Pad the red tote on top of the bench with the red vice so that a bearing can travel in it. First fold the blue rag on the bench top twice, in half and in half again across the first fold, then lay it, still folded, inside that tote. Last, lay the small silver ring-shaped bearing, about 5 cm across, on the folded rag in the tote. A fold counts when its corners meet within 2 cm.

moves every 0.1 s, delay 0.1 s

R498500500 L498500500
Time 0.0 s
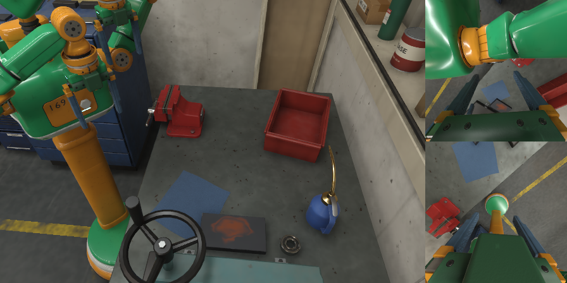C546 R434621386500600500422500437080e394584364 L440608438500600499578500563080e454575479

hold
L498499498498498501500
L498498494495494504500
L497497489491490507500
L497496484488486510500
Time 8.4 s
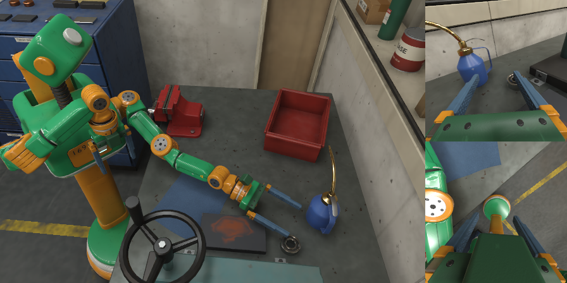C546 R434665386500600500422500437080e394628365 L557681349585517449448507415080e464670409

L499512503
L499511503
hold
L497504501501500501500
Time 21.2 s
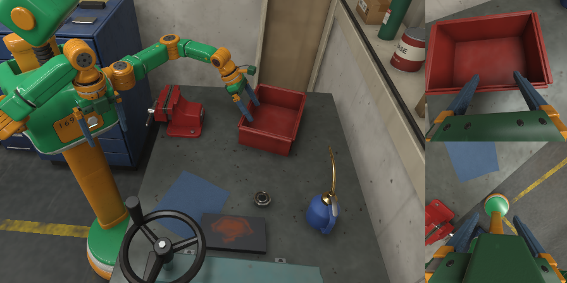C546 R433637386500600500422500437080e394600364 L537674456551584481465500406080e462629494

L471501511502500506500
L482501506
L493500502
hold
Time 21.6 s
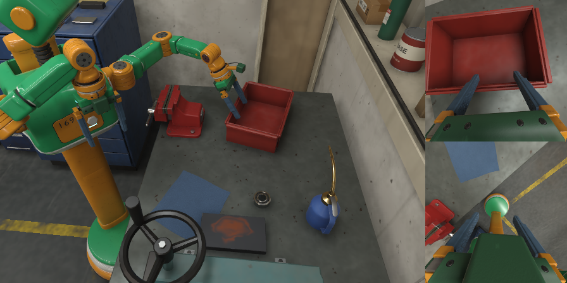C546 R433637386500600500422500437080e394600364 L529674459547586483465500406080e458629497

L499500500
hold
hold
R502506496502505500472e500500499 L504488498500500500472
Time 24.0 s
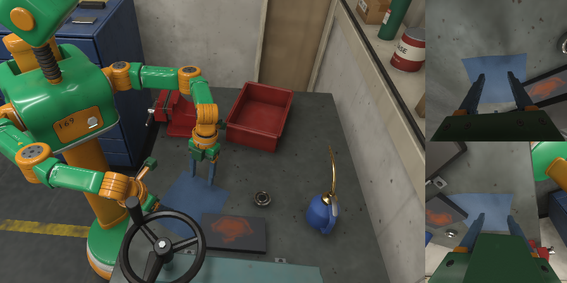C546 R466680361528589536421500562052e402628358 L493681384491599485586500449052e484629442

hold
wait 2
L499500500
hold
hold
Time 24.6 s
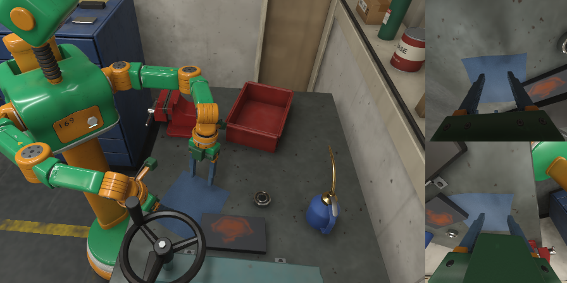C546 R467680361528589536421500562052e402628358 L493681384491598485586500449052e484630442

R497502501 L498502501
R497510501 L498510501
R497519501 L499519501
R497521501 L499522500
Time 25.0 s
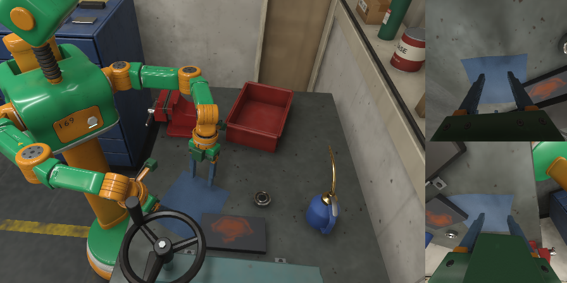C546 R467683361528589536421500562052e402631358 L493684384491598485586500449052e484631443

R498520501 L498520500
R498516501 L498516501
R497513501 L498512501
R497507501 L498507501
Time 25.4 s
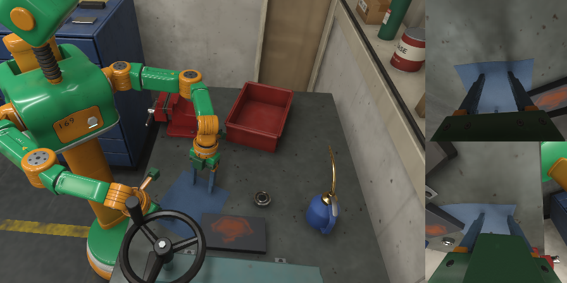C546 R467692361528589536421500562052e402634359 L493691384491598484586500449052e484634443

hold
hold
hold
R496505505 L497506504
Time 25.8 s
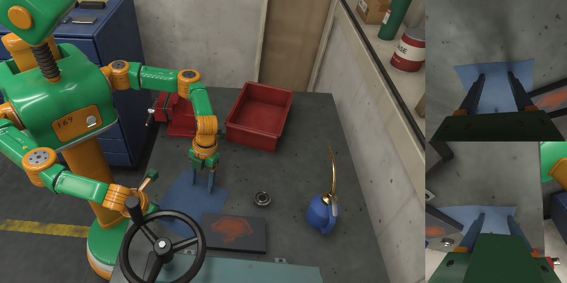C546 R466692361529589536422501562052e403635360 L493691384491598484586500449052e484634442

R493504510 L493505510
R489504514 L490505515
R487504518 L488505518
R486504520 L487505519
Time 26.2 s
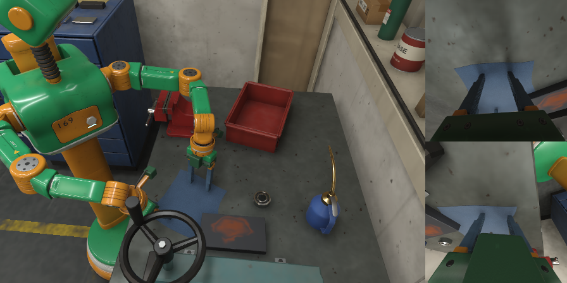C546 R464692365529589535422501562051e395633352 L490691388491598484586499449051e484634449

R486504518 L487505519
R490504511 L492505513
hold
R497504502
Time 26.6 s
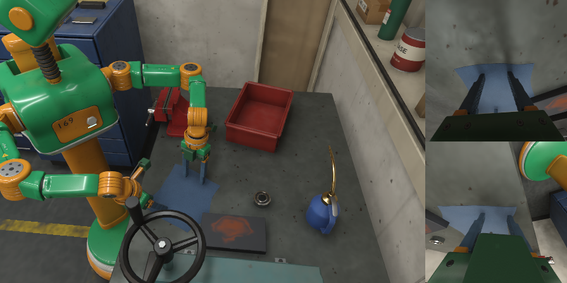C546 R460692370529589535422501562051e392632349 L486692393491598484586499450051e484634454

hold
L499505503501500500500
R498504503 L499505504
R497504509500502501500 L500505508501503500500
R497504515500505501500 L502505512501506500500
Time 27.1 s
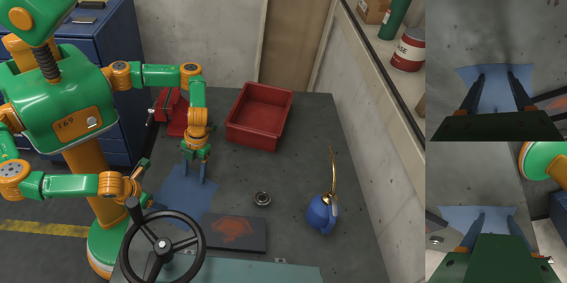C546 R460692371529589536422501563051e392632349 L486692393491598484586500449051e484634454

R497504519500506501500 L504505515501507500500
R498504521499506501500 L506505516501507500500
R499504521500507501500 L507505516501507500500
R501504521500507501500 L508505514501508500500
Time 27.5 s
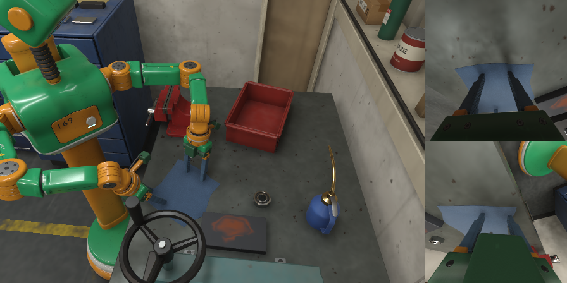C546 R459692378533589532428501570052e391629349 L488692398489598485581500441052e484634458

R504504519500507501500 L510505512501508500500
R505504518500508501500 L511505510501508500500
R506504519500508500500 L511505510501507500500
R506504517500507500500 L510505509501506499500
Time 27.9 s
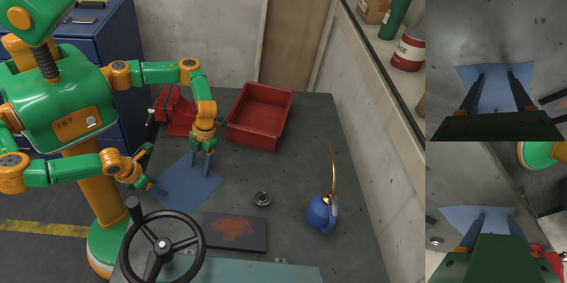C546 R460692386536589528437501578052e395626351 L491692402488598486573500432052e484634460

R504504511 L506505507501504499500
R502504505
hold
L501505501
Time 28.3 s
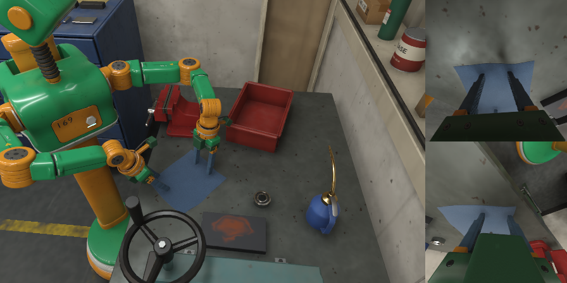C546 R462692389537589527441501581052e396626352 L493692404488598487570499429052e484634460

R500503501 L501504501
R500496501 L501499501
R501488500 L501494501
R504485494500497500500 L500488502
R506488486500494500500 L498486503
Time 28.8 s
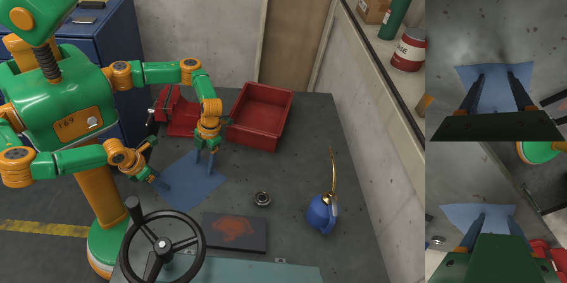C546 R463689389536589527440500580052e396624352 L494690405488598488570500429052e484633460

R509494480500492500500 L498494504500501500500
R511500479500491500500 L500503504
R508507485500493500500 L501508503
R504512493 L500510502
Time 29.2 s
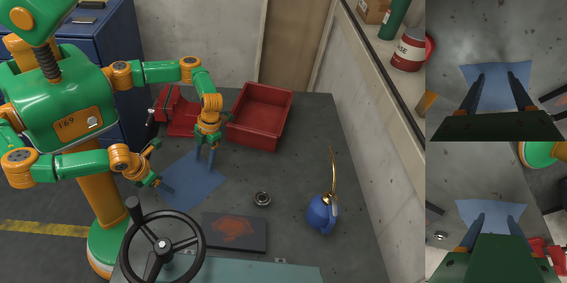C546 R467686382533589531432500573052e397628354 L494688406488598488569500428052e483633461

R500514498 L498510501
R498514500499500499500 L497509500
R498509500 L498505500
hold
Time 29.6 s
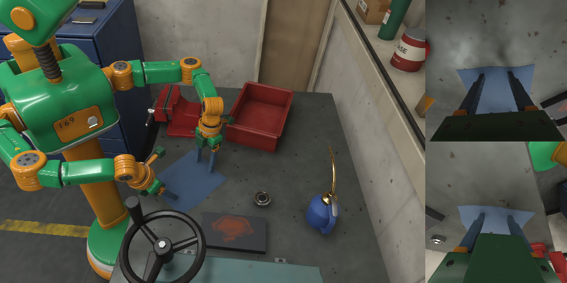C546 R468692380533589532430500571052e398632355 L494692406488598487570499428052e483634461

L500505500
hold
R500504500500500500495 L500505500500500500495
hold
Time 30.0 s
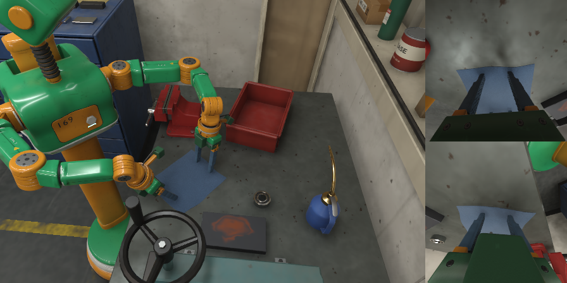C546 R468692380533589532430500571052e399632355 L494692406488598487569499428052e483634461

L500505500500500500495
R500504499499500501495
L500505500500500501495
R500504499500500501495
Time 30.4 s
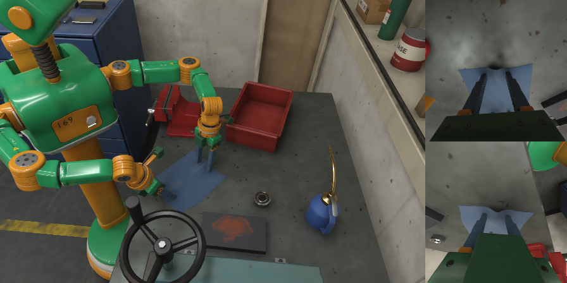C546 R467692380533589532429500571042e399632355 L494692406488598487569499428038e483634461

L500505500501500500495
R500504499500500500495
L499505500500500500495
R500504500499500501495
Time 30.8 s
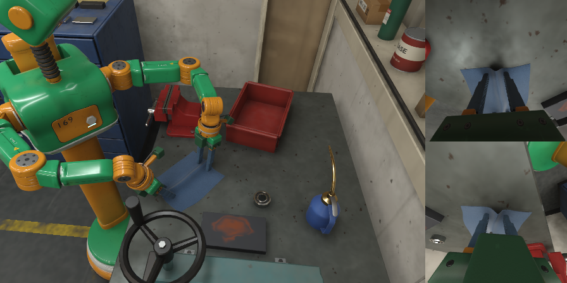C546 R467692380533589532429500571033e398632355 L494692406488598488569500428029e483634461

L500505500500500500495
R500504500500501500495
L500505500501500501495
R500504499500500501495
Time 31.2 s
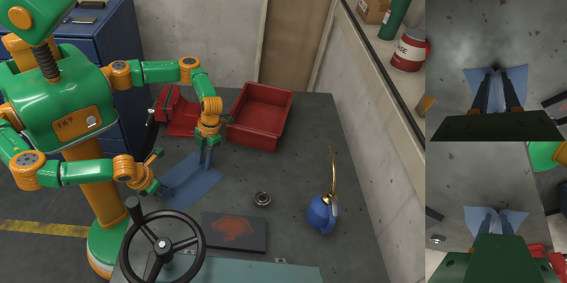C546 R467692380533589532430501571023e398632355 L494692406488598487569499428024e483634461

L500505500500500500495
R500504500499500501495
L500505500500500500495
R500504500500500500496
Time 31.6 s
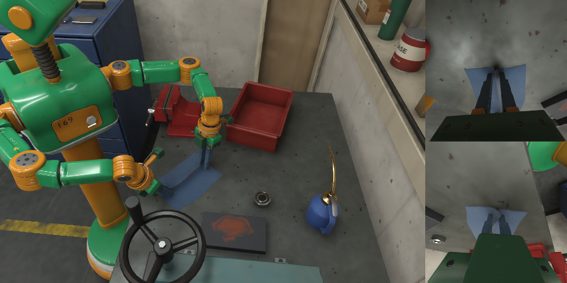C546 R467692380533589532430501571014e399632355 L494692406488598487569499428010e483634461

L500505500501500500497
R500504500500500501497
L500505500500500501497
R500504500500500500497
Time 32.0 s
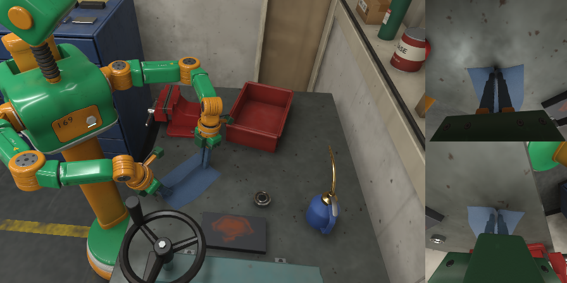C546 R467692380533589532429500571006e399632355 L494692406488599488569499428006e483634461

hold
R500504500
hold
L499505500501500500505
R500504500500500501505
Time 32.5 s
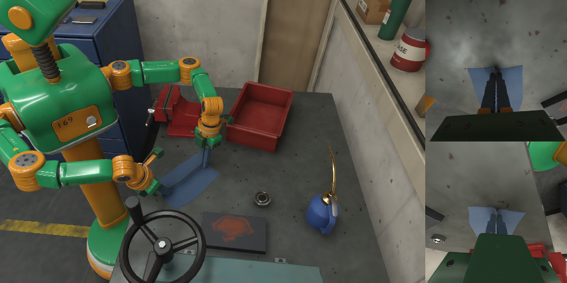C546 R467692380533589532429501571002e398632354 L494692406487598487569500428003e483634461

hold
hold
hold
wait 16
R500494500499500501490 L500494500500500501490
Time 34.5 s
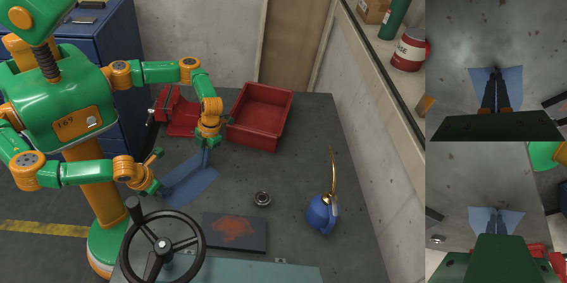C546 R468692380533589532429500571003e398632355 L494692406488599488569500428003e483634461

R501483499 L500483499
R503473497 L502473497499500500500
R504469495499500498500 L504469495499500498500
R509469490496500495500 L510469490496500495500
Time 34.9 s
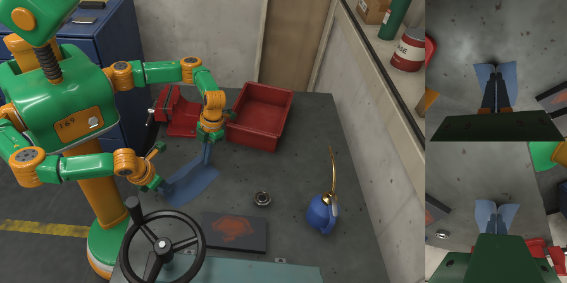C546 R469684379532589531429500571002e399628355 L496684405487598487569499428003e484632461

R515473486493500492500 L515472484493500493500
R519476482492501491500 L520475481492500492500
R520480482492501491500 L521480481492500491500
R512497489491500491500 L512497489491500491500
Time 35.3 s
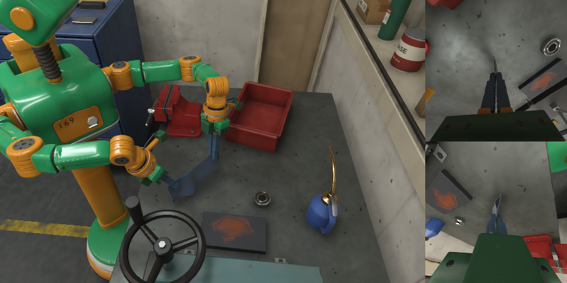C546 R478671371542588522431516570002e401622358 L504671398498597477568485429003e484628456

R501514500491500491500 L500514500491500491500
R489520510493500492500 L490519510492500492500
R482518516494500494500 L483518515493500494500
R480517518495500495500 L480516517495500496500
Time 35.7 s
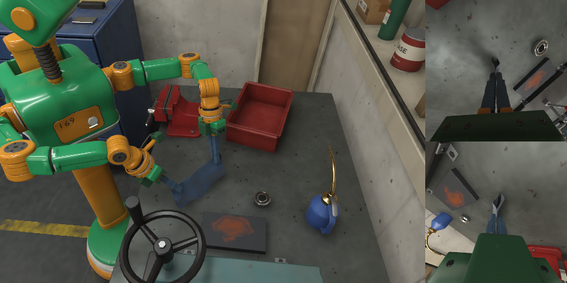C546 R476677373552585512434531568002e397621354 L503677399509594467566469432003e482631465

R480516518496500496500 L481516518496501496500
R480516518496499497500 L481516519496501497500
R480516518496499497500 L480515519496500497500
R480514519497500497500 L480513518497500497500
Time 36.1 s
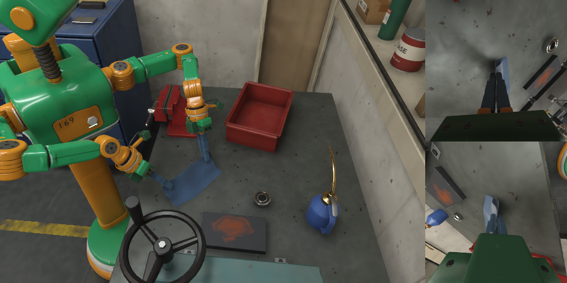C546 R468685382558581506436541564002e393618352 L495685408516590459563459434003e474630483

R481511518498500498500 L480511517498500498500e484498521
R483509516499500499500 L482509516e486499517
R486507513 L485507513e488499514
R491503508 L491503508500501501500
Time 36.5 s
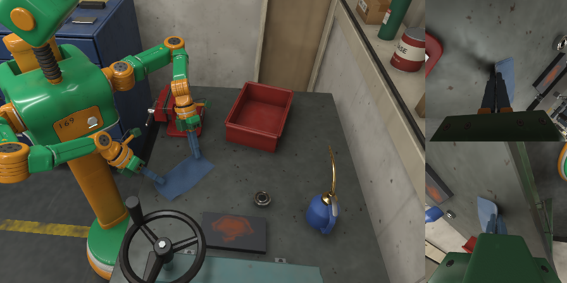C546 R461689389560580504437544564002e394621352 L487689415518588457562456436003e467629490

hold
L499500500500500500500
hold
R499500500 L499500500
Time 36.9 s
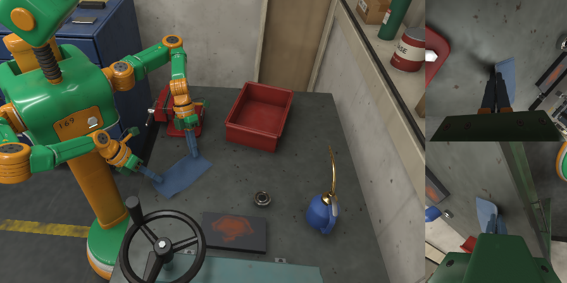C546 R460689389560580504437544564002e394621352 L487689415518589457562456435003e466629491

hold
hold
R498500500
R497501500 L499500501
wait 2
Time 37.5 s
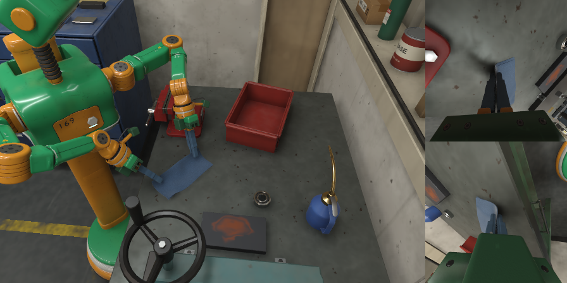C546 R460689389560580504437544564002e394621352 L487689416518589457562456435003e466629491

L499500500
hold
R499500500500500500527 L499500500500500500527
hold
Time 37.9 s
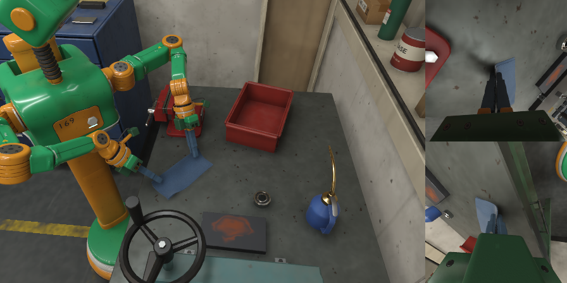C546 R460689389560580504437544564006e394621352 L487689416518589457562456435007e466629491

hold
hold
R497494502502500501500 L498496501501500501500
R494484504505500504500e496482502 L496489503503500503500
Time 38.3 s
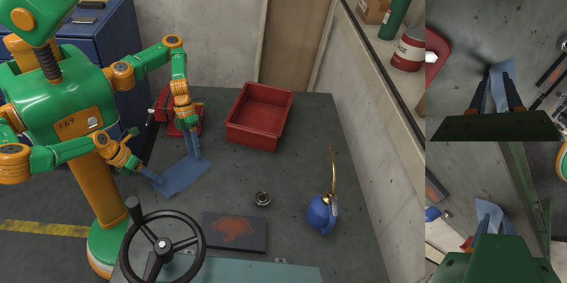C546 R460689389559581505436543564029e393621351 L487689416517589458563457435030e466629491

R491476505507500507500e493476502 L495483504505500505500
R489472506509500509500 L494479505506500506500
R482469501510500511500 L494480503508503505500
R471466494509499513500 L495481499510508504500
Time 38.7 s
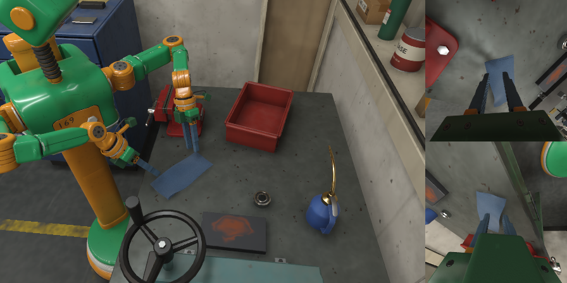C546 R455677391548586515432526569029e388611351 L485680418509593466564468430030e469629488

R461466488508499514500 L497485495511516501500
R455467484507499516500 L499489492513525497500
R451471480505498515500 L500492489514531495500
R447475474501498512500 L501493487514533494500
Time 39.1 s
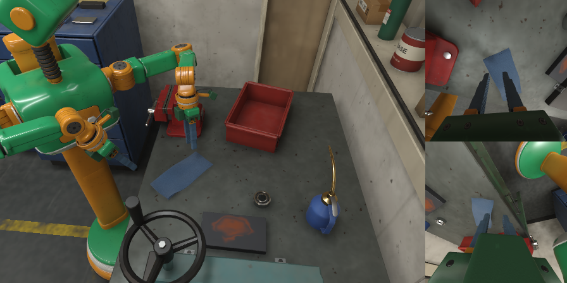C546 R437663384530592525428505569029e374608345 L485675415502598482536483408030e479630474

R443481469497498510500 L501495487513533494500
R440485466495498508500 L500496487512533493500
R439488464494498508500 L497497486509534495500
R440489463493498508500e455505503 L494499482505535499500e503494475
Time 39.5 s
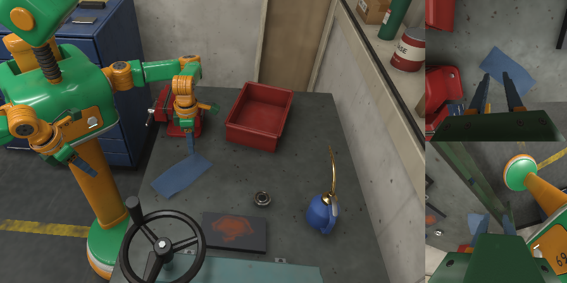C546 R412655370521596520426502568029e353609343 L485673409505600498486499401030e484630458

R442489464493498508500e459505507 L492502481502535502500
R443489465494499508500 L490504481501535503500
R451491470495499507500 L489505483500531503500
R462493477495499506500 L491504486500524502500
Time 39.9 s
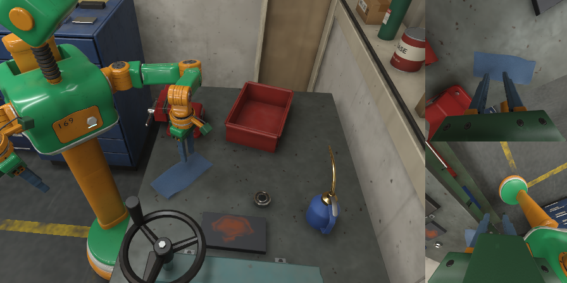C546 R392651357514598514425501566029e339612345 L482674401501600500444501417030e484629451

R476496486 L495502491499515501500
L498501497499507501500
hold
R499500501
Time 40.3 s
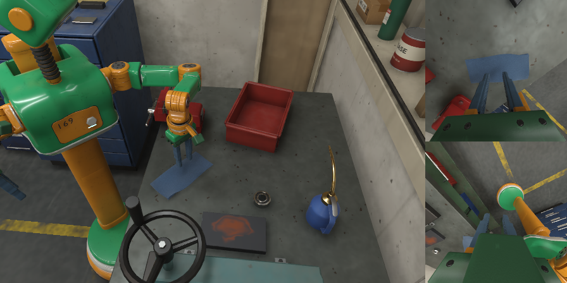C546 R384650352511599511425501566029e333615347 L480675398499600500429500430030e484630447

hold
R499500500
L499501501500500499540
L497510501500500499540
